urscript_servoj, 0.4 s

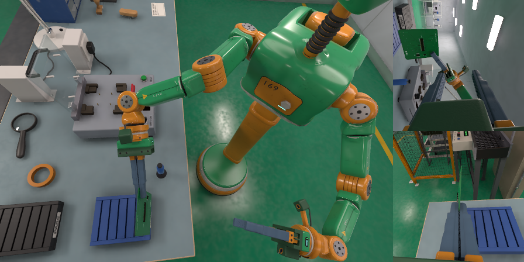R joints 103 -12 125 62 124 79 -97, 581 -116 193, 58 64 -50, 67 -73 -16, 0. L joints 31 42 -21 76 -36 57 -172, 483 118 246, 45 -88 18, 3 21 98, 45. Torso joints 875. Camera 593 7 719, -41 -22 -88, -63 77 10
servoj([1.8005, -0.2127, 2.1778, 1.0771, 2.1671, 1.3722, -1.6878]) # right
rq_move(253) # right
servoj([0.5437, 0.7306, -0.3665, 1.3275, -0.6237, 0.9905, -2.9995]) # left
rq_move(112) # left
set_torso([0.875])

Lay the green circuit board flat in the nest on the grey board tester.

servoj([1.8569, -0.1727, 2.2121, 1.0040, 2.0837, 1.4737, -1.3372]) # right
rq_move(254) # right
servoj([0.5448, 0.7302, -0.3673, 1.3266, -0.6244, 0.9903, -2.9989]) # left
